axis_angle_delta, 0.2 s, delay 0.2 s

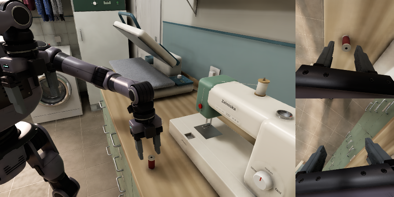R 341 6 282, 0 0 -100, 0 100 0, 94. L 604 146 68, 14 -9 -99, 70 72 3, 50. Camera 794 -275 511, -37 81 -46, 91 41 -1

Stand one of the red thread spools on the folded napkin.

right position: 0.0 0.0 0.0
left position: 0.6 -0.1 -4.0; rotation: -0.68 0.73 0.00 2.2
